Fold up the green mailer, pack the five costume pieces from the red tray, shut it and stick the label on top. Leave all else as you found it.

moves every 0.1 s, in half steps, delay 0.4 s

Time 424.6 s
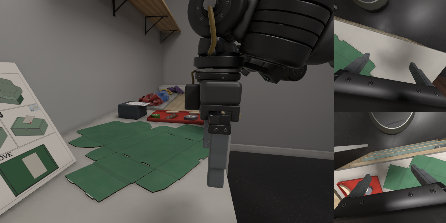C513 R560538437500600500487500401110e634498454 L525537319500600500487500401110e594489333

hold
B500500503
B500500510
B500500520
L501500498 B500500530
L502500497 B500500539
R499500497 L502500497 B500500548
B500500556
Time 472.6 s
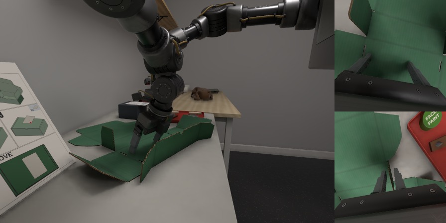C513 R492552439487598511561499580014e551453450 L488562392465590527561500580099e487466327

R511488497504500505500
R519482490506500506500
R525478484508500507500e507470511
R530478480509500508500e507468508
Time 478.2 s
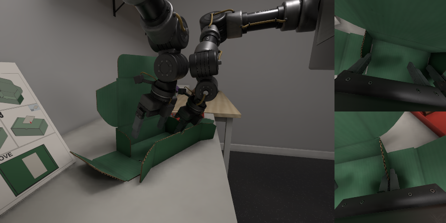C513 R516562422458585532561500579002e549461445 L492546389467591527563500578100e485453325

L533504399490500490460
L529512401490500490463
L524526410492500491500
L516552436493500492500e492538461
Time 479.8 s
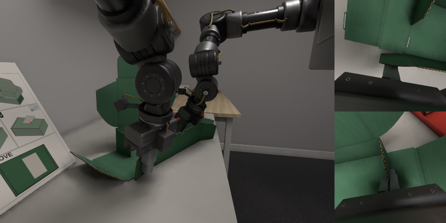C513 R515562422458585532561500579002e549461445 L494559349487596523563490577000e481462283

L503512564496506479500
L514508559494506478500
L523506548493504480500
L533504535493504484500
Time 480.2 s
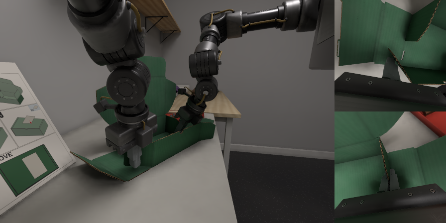C513 R515562422458585532561500579002e549461445 L486559357498595531561477575000e481464282

L541504528495504488500
L551504516497502494500
L546504504
L496500495502500501500
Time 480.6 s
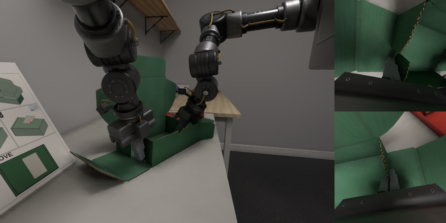C513 R515562422458585532561500579002e549461444 L489560368513595527560470574000e481465295

L440496488504498505500
L417492468505496515500e495478456
L420488451506494522500e496472438
L424476452502494520500
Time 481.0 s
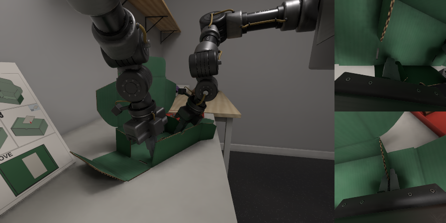C513 R515562422458585532561500579002e549461444 L499560372519595525560469574000e481467300

L422466460497496512500
L416460470493498508500
L411462474492500507500
L413468471492500507500
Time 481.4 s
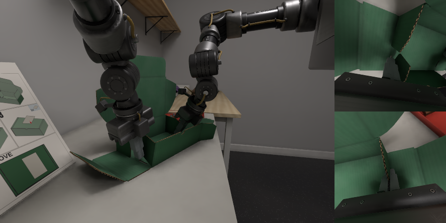C513 R515562422458585532561500579002e549461444 L486558365509595528561472574000e481463291

L416478465492500507500
L417494459492500509500
L428512456493500512500
L452512470495498509500
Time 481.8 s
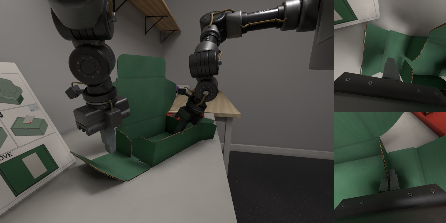C513 R515562422458585532561500579002e549461445 L469549357501597526562479576000e480456286

L481508489
L495504501
hold
hold
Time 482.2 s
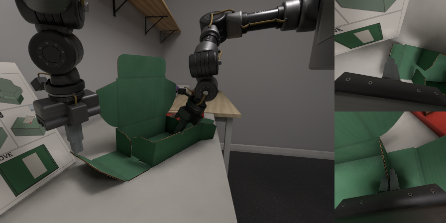C513 R515562422458585532561500579002e549461444 L453547348494598521563487577000e481453284

hold
L495504504
L494506506
L494506506
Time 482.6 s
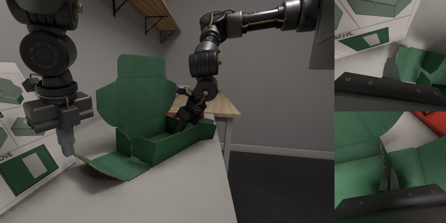C513 R515562422458585532561500579002e549461444 L451547347493598520563489577000e481453284

hold
L495504504
hold
L496508502
L495528501
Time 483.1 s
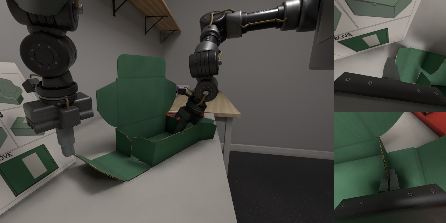C513 R515562422458585532561500579002e549461445 L451548347493598520562489577000e481453285

L494554499
L495568501
L494566506
L502534517e500512521
L515500527e499494513
L517488531e498488515
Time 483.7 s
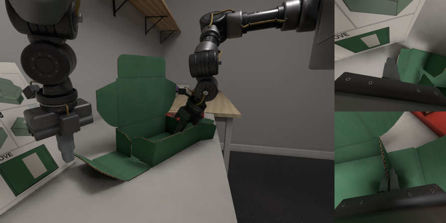C513 R515562422458585532561500579002e549461445 L451553347493598520563489577000e481456286

L514498524500500500540e498500511
L505504515500500500540
L500508507498500499540
L495502504498502499540
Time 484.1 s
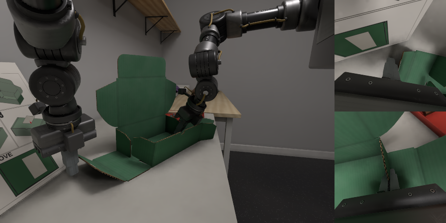C513 R515562422458585532561500579002e549461445 L452560349493598520563489577000e480460289

L496502502500502500540
L498504503500500500536
hold
hold
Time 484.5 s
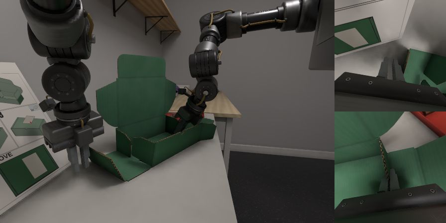C513 R515562422458585532561500579002e549461445 L454559352492598520562489577020e480460291

hold
hold
L501502510502500497500
L506496517506500494500
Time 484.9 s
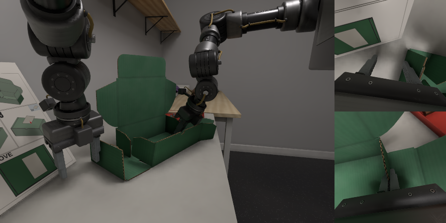C513 R515562422458585532561500579002e549461445 L454559352492598520563489577070e480460291

L510486522511498497500
L515476527517498498500
L516472532519498499500
L518476536519498499500
L521480540519498499500
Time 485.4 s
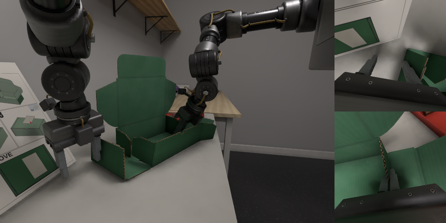C513 R515562422458585532561500579002e549461445 L455559353494598521563487577069e480460290

L522486538519496499500
L522492538522496499500
L522498538523496497500
L520494533521496496500
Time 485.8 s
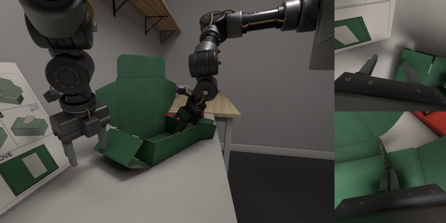C513 R515562422458585532561499579002e549461445 L459553358493594533562478576069e481459284

L520488530522496494495
L523488536527496493500
R498526503 L524492542531494490500
L524498546524494495500
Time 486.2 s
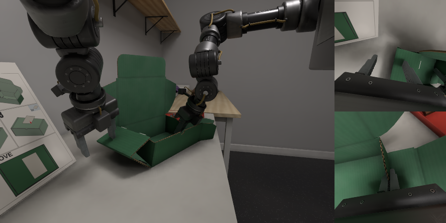C513 R515562422458585533561500579002e549461445 L463549364493588546559466573070e482462278

L526506552512496503494e499516518
L521508551497496512500
L519510548487496518500
L519508543478496522500
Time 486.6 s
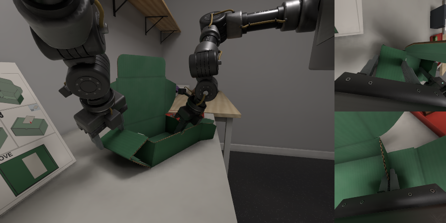C513 R515562422458585533561500579002e549461445 L468546370494578562555451568066e484467272

L516508537473498523495
L507518525470500524500
L497528512470502524487
R496520502495500493500 L488538500471500522500
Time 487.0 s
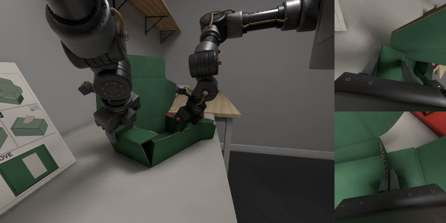C513 R515562422458585533561500579002e549461444 L474546380487577563556454568061e482468279

R495512504492500491500 L483550493472500521475
R495506504491500488500 L478562485473500519500
R494500503493498489500 L474570481472500516464
R491508504500500500500 L489508503499500497500
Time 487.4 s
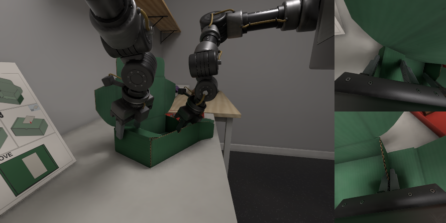C513 R515562422458585533561500579002e549461445 L477547384472584547562478576058e481464296

R489508503 L489510503502500497500
hold
R496506500500500500500 L497514501491500504506
R496506502
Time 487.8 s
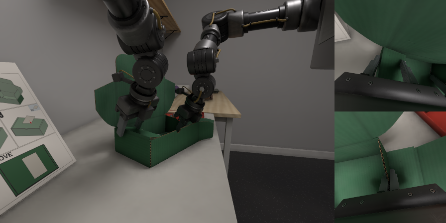C513 R516562422463588528560500580002e551460448 L477546385464584540564491576057e481462303

hold
hold
L495512497496500502500
hold
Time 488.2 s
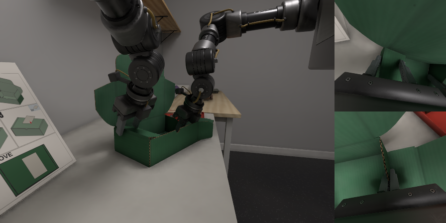C513 R515562422462588530562500579002e550460447 L476546385466583543563487576051e481462301

hold
R497506501498498499500 L495510497499500495500
R497504501496498495500 L495506497503500483504
R496502500494498494500 L493502496510500478500
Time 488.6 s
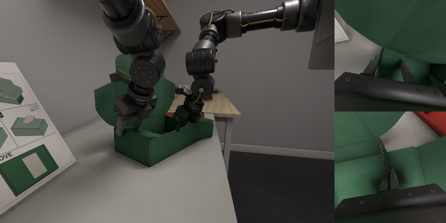C513 R515562422462588530561499579002e550460447 L476546385465584542564488576057e481462302

R496502500493500492500 L492498493519500479507
L492496493524500479500
L494496494524500479500
R498504499498498499500 L495498497517500487500
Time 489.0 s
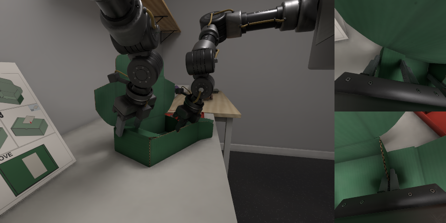C513 R515562422463588529561500579002e550460447 L476546385470585544563483576058e481463300

hold
hold
hold
hold
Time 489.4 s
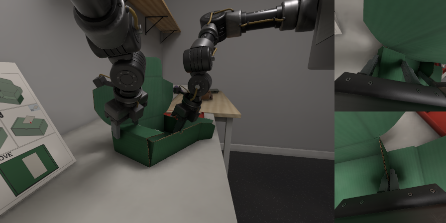C513 R515561422466590527561499579002e551459449 L475545384483581556559463572065e481467287

L501506503492500507503
L502514504482500515493e495484545
L500522504476500521500e496480567
L495528501473498523477e500488576
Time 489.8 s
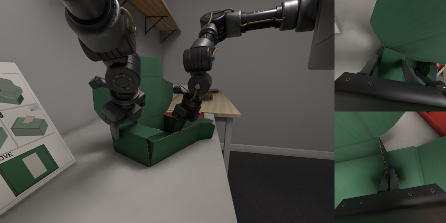C513 R515561422466590527561500579002e551459449 L475545384484579559558459570065e482468285

L490532497473498523500
L485540489471500522472
L478548483473500519500
L475558479475498516462
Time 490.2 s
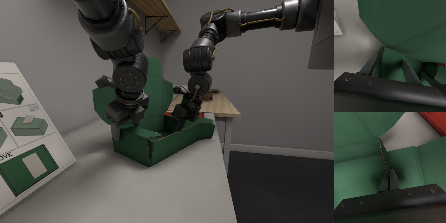C513 R514561422466590527561500579002e551459449 L475547384477583551561472574062e481465292

L471564474476496514500
L469568470473496515460
R490506501 L490508501501500498500
R490506501 L490508501502500497500
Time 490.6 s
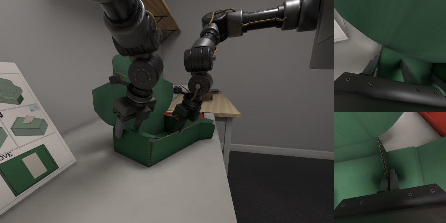C513 R515561422465590526561500580002e551459449 L476548386466585540564490576059e481463303

R491506499499500497500
L501510503493500505516
R502502501 L509506512
L508506514498502499500
